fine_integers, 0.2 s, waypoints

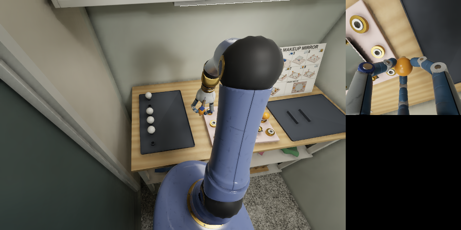R 461 -77 115, 0 1 -100, 84 54 1, 32, tips 0 -24 146, 21 12 146, -21 12 146. Base. Camera 13 140 706, 59 -9 -80, -15 -99 0
46100,-7742,11544,-15004,-27584,-187,3195,0,-2371,14606,2113,1204,14605,-2071,1192,14626,0,0,0

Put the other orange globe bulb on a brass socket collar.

43472,-12306,11573,-14997,-27554,-75,1747,0,-980,14012,315,209,13707,-176,97,13630,2,10,0
